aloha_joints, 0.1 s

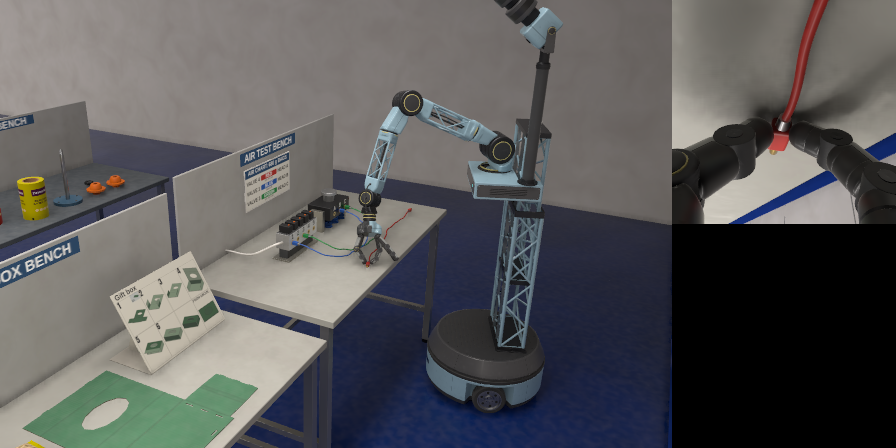R joints -14 60 14 102 -131 -17 -32, 633 393 24, -4 44 -90, -99 -10 -1, 10, tips 0 -20 176, 30 121 160, 0 14 177, -30 122 159. Torso joints 679. Base. Camera 537 3015 1247, 9 -92 -37, -99 -10 2
[-0.241, 1.041, 0.248, 1.782, -2.290, -0.303, -0.563, 0.07, 0.000, -0.020, 0.176, 0.030, 0.121, 0.160, 0.000, 0.014, 0.177, -0.030, 0.122, 0.159, 0.679, 0.000, 0.000, 0.000]

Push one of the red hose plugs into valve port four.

[-0.255, 1.017, 0.231, 1.789, -2.286, -0.325, -0.541, 0.00, 0.000, 0.008, 0.162, 0.030, 0.113, 0.166, 0.000, -0.025, 0.153, -0.030, 0.114, 0.165, 0.679, 0.000, 0.000, 0.000]
